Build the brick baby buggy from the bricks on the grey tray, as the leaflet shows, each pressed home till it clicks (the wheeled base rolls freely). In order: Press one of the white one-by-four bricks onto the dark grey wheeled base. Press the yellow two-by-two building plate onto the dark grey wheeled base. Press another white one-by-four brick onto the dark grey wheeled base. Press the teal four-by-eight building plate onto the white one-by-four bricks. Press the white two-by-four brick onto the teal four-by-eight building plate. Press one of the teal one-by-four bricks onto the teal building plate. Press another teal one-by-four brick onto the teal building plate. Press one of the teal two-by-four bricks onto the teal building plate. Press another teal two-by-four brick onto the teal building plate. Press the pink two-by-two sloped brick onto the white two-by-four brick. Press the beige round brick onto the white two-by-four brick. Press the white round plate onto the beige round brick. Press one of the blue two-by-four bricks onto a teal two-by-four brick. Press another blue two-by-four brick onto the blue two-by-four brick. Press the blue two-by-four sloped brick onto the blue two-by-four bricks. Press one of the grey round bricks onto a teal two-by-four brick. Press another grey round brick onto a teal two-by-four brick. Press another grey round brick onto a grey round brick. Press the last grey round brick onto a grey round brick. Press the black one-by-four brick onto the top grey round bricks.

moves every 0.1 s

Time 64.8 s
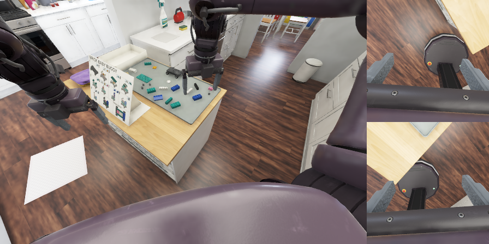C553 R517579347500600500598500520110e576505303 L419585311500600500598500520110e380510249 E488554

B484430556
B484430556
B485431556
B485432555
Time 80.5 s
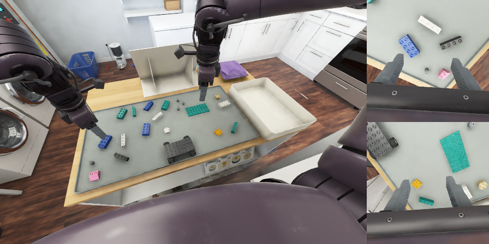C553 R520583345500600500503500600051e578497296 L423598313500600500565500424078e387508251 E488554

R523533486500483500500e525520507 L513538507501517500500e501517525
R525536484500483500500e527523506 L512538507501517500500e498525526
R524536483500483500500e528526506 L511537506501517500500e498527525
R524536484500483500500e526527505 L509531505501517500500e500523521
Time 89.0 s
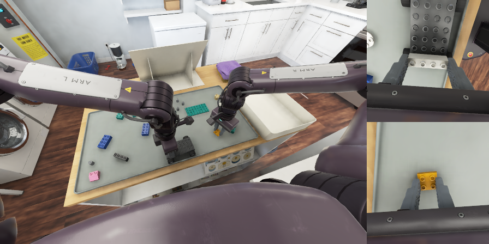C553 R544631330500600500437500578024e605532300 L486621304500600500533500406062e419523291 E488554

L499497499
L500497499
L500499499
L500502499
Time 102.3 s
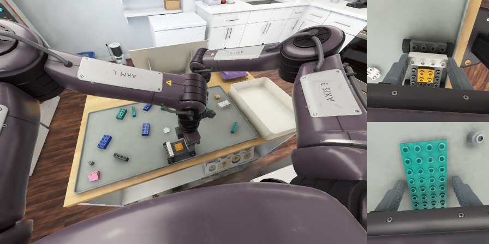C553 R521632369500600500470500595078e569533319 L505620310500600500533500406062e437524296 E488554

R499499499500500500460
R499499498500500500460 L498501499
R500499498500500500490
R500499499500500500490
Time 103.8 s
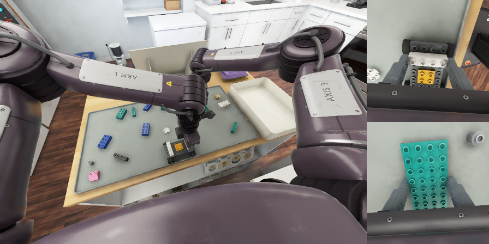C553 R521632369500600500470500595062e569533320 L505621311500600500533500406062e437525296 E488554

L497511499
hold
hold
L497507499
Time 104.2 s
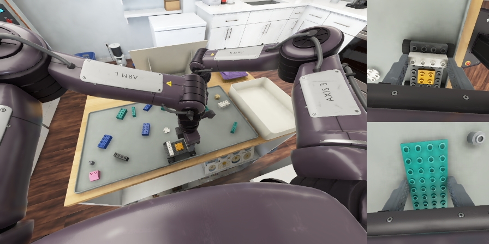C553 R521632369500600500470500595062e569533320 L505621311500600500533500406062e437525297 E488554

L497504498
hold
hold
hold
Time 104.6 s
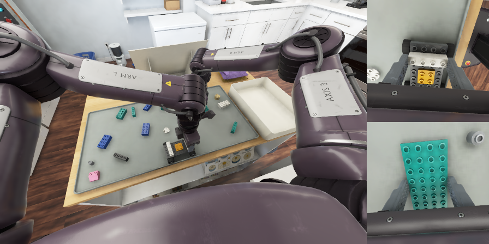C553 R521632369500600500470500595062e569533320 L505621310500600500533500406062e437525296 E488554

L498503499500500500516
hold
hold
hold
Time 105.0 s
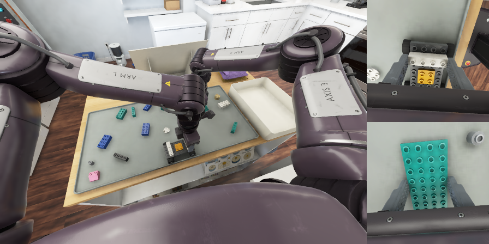C553 R521631369500600500470500595062e569533320 L505621310501600500533500406062e437525296 E488554

hold
hold
L499492498
L499479499
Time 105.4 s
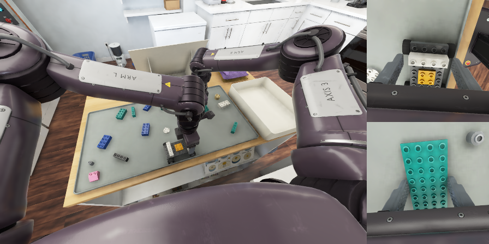C553 R521632369500600500470500595062e569533319 L504621310500600500533500406078e436525295 E488554

L491472504e492482492
L477473513e485475487
R498496494 L465481521500501500500e479478486
R494488487 L460492526e478490490
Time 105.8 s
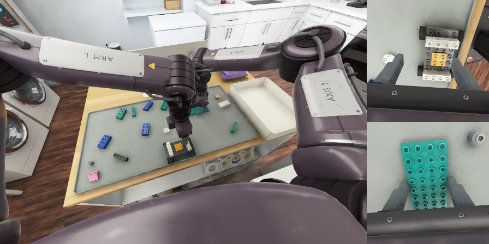C553 R520631368500600500470500595062e569532319 L496610316500600500532500405078e430515290 E488554

R490482476 L459501527e479499494
R486480463 L459505528500501500500
R484480455 L459506528
R482481453500499500500 L460506527
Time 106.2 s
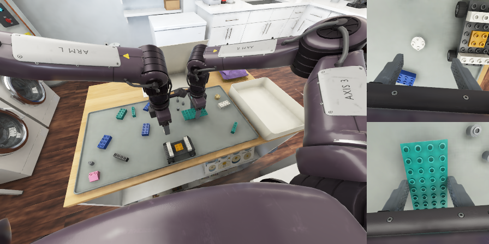C553 R515623354500600501470499595062e575528317 L478612329501600500531500405078e420516288 E488554

R482483452e501490496 L460505527
R482484452e497489497 L459505527
R481484452e491483496 L458505527500501501500
R480485453499499500500e487481496 L458505528
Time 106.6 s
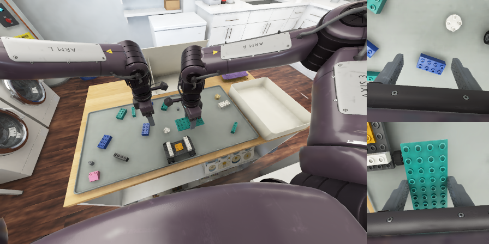C553 R507616333500600501469499595062e574522314 L460614342500600499531499405078e416517287 E488554

R480486452 L458506528501501500500
R479487452 L458505528
R482492457 L459505527e500515507
R487500465 L459506527e502521510
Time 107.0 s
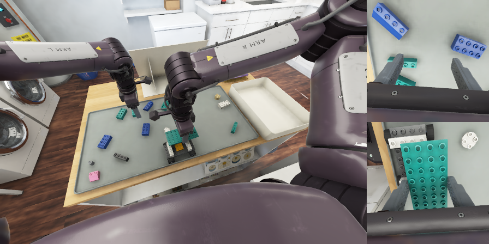C553 R498611314500600501468499595062e568517314 L442617355500600500530500405078e415522289 E488554

R492508476499499500500 L465509523e504523511
R496512488 L475511517
R499511496 L486509509
R501507498 L496503503
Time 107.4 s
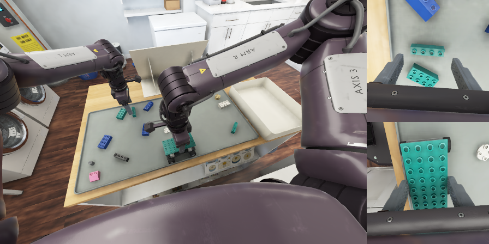C553 R496615307501600500467500594062e564520316 L431621363501600500530500405078e416529291 E488554

R501504498
hold
L500499498500501500500
hold
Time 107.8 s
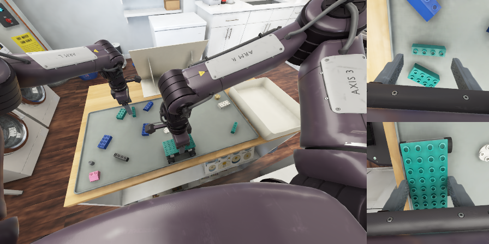C553 R496616307500600500467500594062e564520316 L430621363500600500529500404078e416529292 E488554

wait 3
R501499499 L501500498
L501500498
R501500499
hold
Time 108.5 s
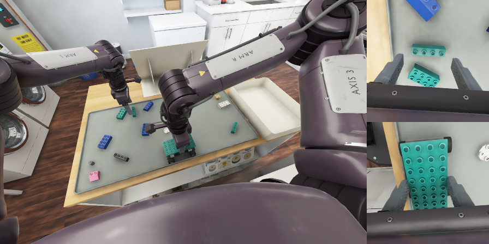C553 R496616307500600500467500594062e564520316 L430622363500600500529500404078e416529292 E488554

hold
R501501499 L501509498500499500500
R501503499 L501519498
R500505499 L500520499e501520505
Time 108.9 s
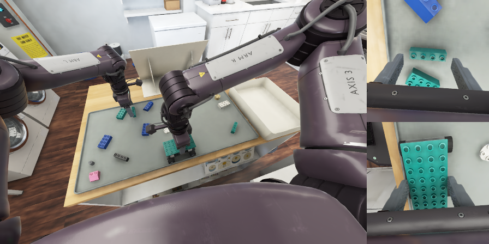C553 R496618307500600500467500595062e564521317 L430627363500600500530500404078e416532292 E488554

R500505499 L500515499
R500503499 L500508498
hold
L501499499
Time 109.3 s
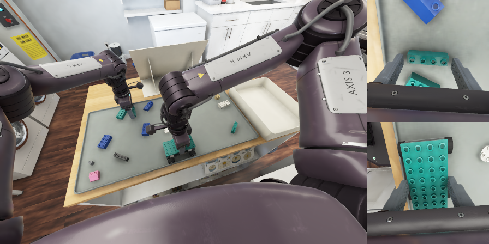C553 R496618307500600500467500594062e564521317 L430630363500600500530500405078e415535293 E488554

hold
L500499499500500500460
R501507499 L500499499500500500460
R501511498 L500499499500500500460
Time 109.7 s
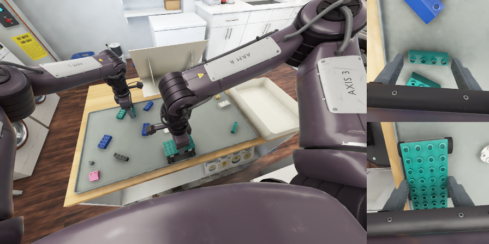C553 R496618307500600500467500594062e564522317 L430630364500600500530500405078e415535293 E488554

R502515499
R502516499
R503515499 L501500499500500500460
L501500500500500500490
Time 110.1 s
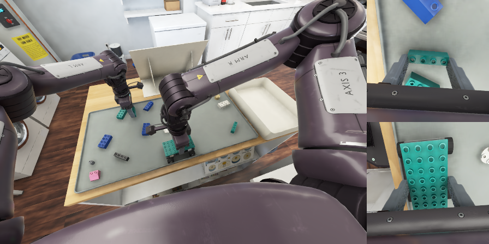C553 R495619308500600500467499594063e563522318 L430630364500600500530500404062e416536294 E488554

R503511499 L500500500500500500490
R503508499 L500500500500500500490
R503507499
hold
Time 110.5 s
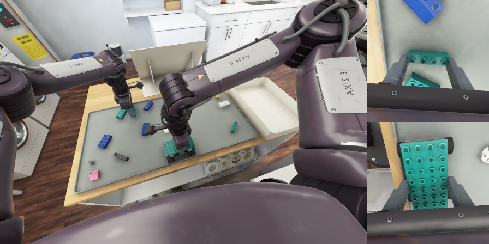C553 R496619308500600500467500594062e564522318 L430630364500600500530500404062e415535294 E488554

hold
hold
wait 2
R502507499500500499515
hold
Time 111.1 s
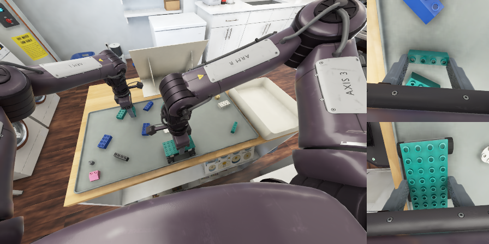C553 R496619308500600500467500594062e564522318 L430630364501600500530500404062e415535294 E488554

hold
hold
hold
hold
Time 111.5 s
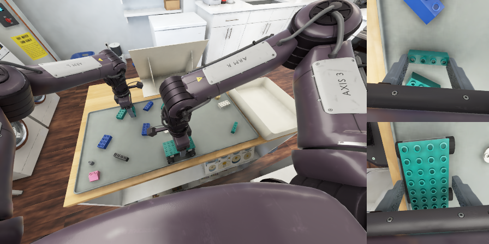C553 R496621307500600500467500595077e563523318 L430630363500600500530500404062e415535293 E488554

R500497498
R501485499e504490496
R504472501500500500468e510483492
R511466509500499500500e518475486
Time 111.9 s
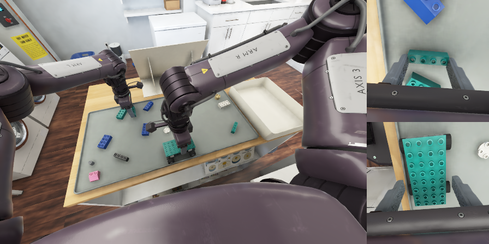C553 R497613308500600500467500594077e565519316 L430630363501600500530500404062e415535293 E488554

R520467518500498500500e526474482
R529479528500498500500e532487485
R535495535500498500500e532501490
R535505538500498500500e527507494
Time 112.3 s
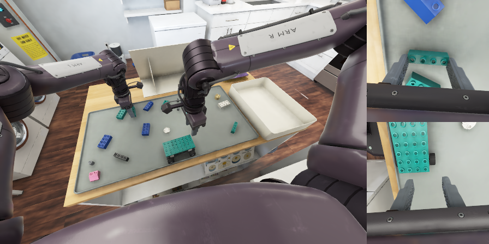C553 R510606321500600500464500593045e578513309 L430630363500600500530500405062e415535293 E488554

R534509539e522509496
R534511538500498500500e518508496
R535511538e516509497
R536509538501498500500e515512498
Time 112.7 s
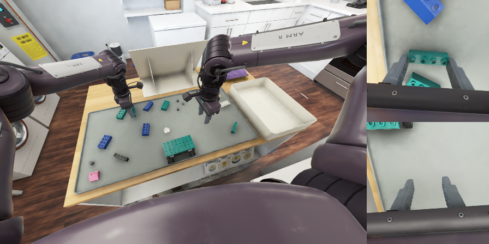C553 R526611339499600499462500592045e588517306 L430630363500600500530500404062e415535293 E488554

R537509537501498499500e512514500
R536511536501498499500e507511501
R535512536e503508502
R535510536501498500500e499507504
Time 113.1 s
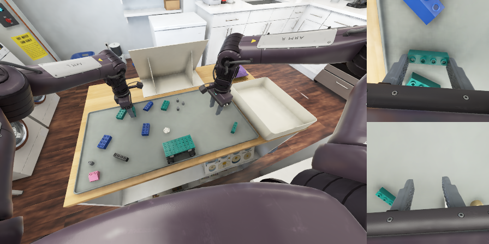C553 R542616355500600500459500591045e593521306 L430630363500600500530500405062e415535293 E488554

R535508536e497508506
R535508537500498500500e495511508
R534508536e492515511
R528507530501499499500e492516511
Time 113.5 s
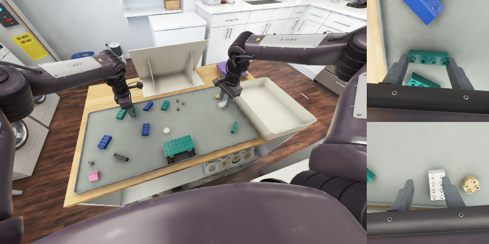C553 R558620371500600499457501590045e592526308 L430630363500600500530500405062e415535293 E488554

R520504522
R510501511
hold
hold
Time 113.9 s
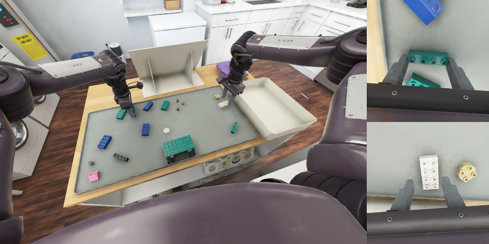C553 R562621376500600500456500590045e590529310 L430630363500600500530500404062e415535292 E488554

hold
R499499499
R498505500
R497515500
R497520500
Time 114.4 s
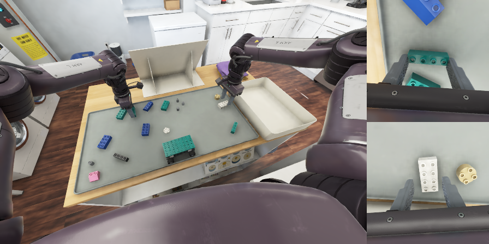C553 R561624376500600500456500590045e590530311 L430630363500600500530500404062e415535293 E488554

R499518500e496515506
R500511499e499515504
R500504498e498508503
Re495501503
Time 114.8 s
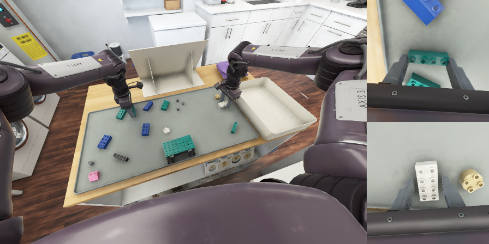C553 R561630376500600500456500590045e590535312 L430630363500600500530500404062e414535292 E488554

hold
R499499499500500500460
R500499499500500500460
R500499498500500500460
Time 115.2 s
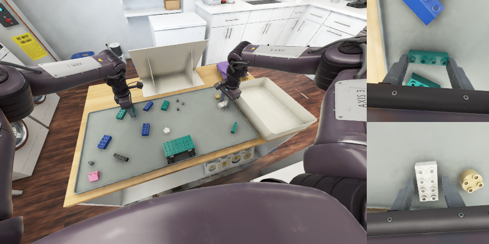C553 R561630377500600500456500590045e590534312 L430630363500600500530500404062e415535293 E488554

hold
R499499499500500500460
hold
hold
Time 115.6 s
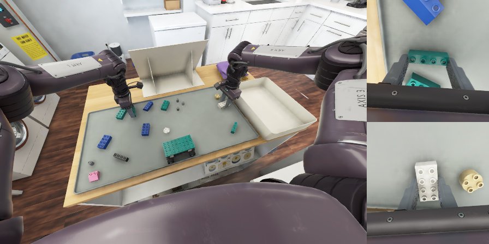C553 R561630377500600500456500590030e590534312 L430630363500600500530500404062e415535293 E488554

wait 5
R499499498
hold
hold
hold
R492491492
R483484484
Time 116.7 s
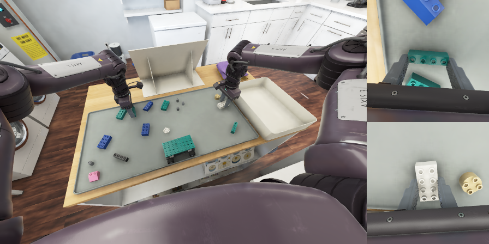C553 R558628374500600500456500590030e590534311 L430630363500600500530500405062e414535292 E488554

R474482473500501500500
R467483464500502500500
R464485460500502500500
R464486459
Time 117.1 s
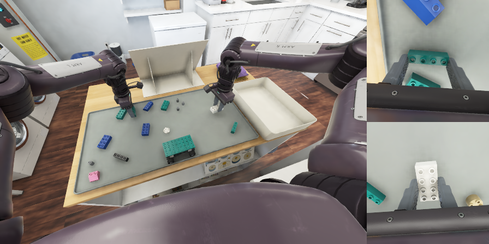C553 R544621359500600501459499591030e594531308 L430630363500600500530500404062e415535293 E488554

R463486459499501500500e496491500
R464487460499502500500e489483501
R463487459e487483502
R463487459500502500500e485488504
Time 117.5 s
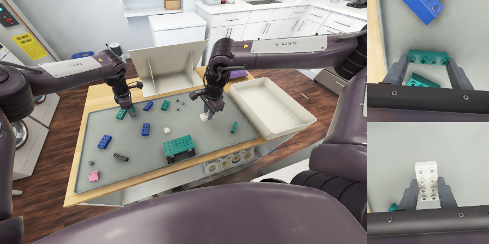C553 R528615342500600501461500592030e591525308 L430630363501600500530500404062e415535293 E488554

R463486460e480483504
R464486461499501500500e477482504
R465486460499502500500e477487505
R465487460e474485504
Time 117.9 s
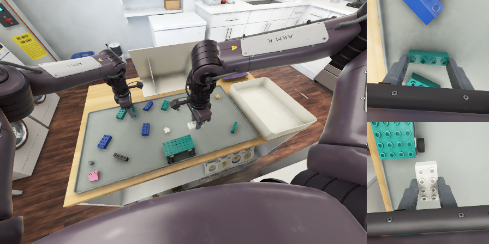C553 R512609325501600501463500593030e583518310 L430630363501600500530500404062e415535293 E488554

R464489460500501501500e470481502
R464492460499502501500e468486503
R470498466
R477505474499501500500
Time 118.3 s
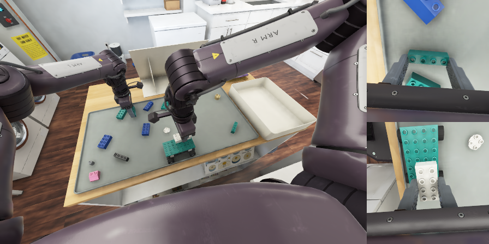C553 R498607310500600500465500594030e570512311 L430630363501600500530500404062e415535293 E488554

R487510485500502500500
R495513493
R499511498500501501500
R500506499
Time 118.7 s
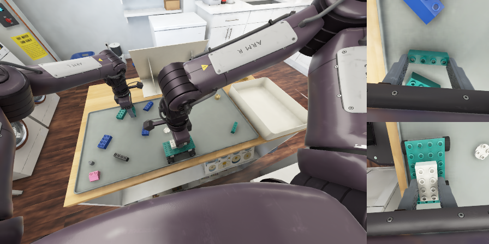C553 R496612307500600500467500594030e564514313 L430630363500600500530500404062e415535293 E488554

R501502499
hold
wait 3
R501500500
hold
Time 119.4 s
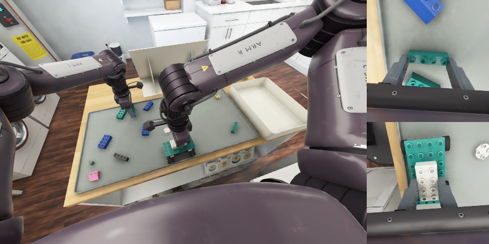C553 R496613307500600500467500594030e565515314 L430630363501600500530500404062e415535293 E488554

hold
hold
R500501499
R500503499
R500505499
